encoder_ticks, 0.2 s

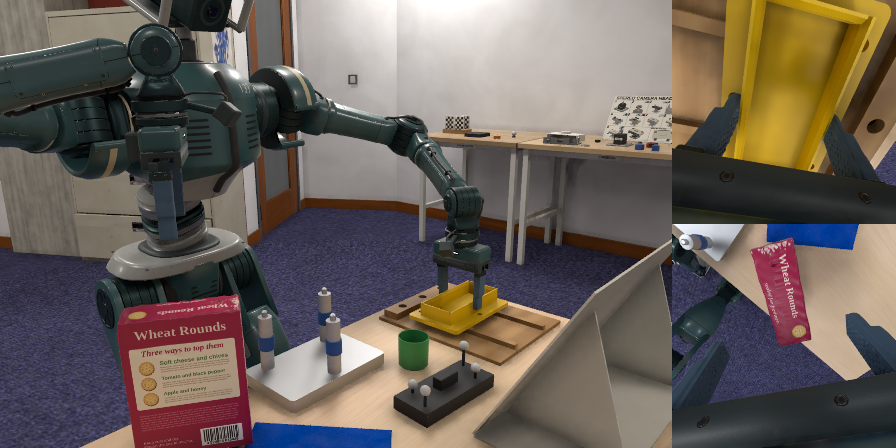R joints 105 65 -85 125 -74 101 9, 350 -251 1072, 0 0 -100, 80 -60 0, 110. L joints 58 63 -83 95 73 -70 -59, 429 355 784, 0 0 -100, -100 5 0, 74. Torso joints 403. Base. Camera 992 -625 1249, -66 70 -26, 73 68 -3
3241,2785,1076,3468,1202,3196,2148,110,2713,2766,1103,3135,2880,1246,1381,74,403,0,0,2048

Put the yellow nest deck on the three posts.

3241,2785,1076,3468,1202,3196,2148,110,2713,2766,1103,3135,2880,1247,1381,64,403,0,0,2048
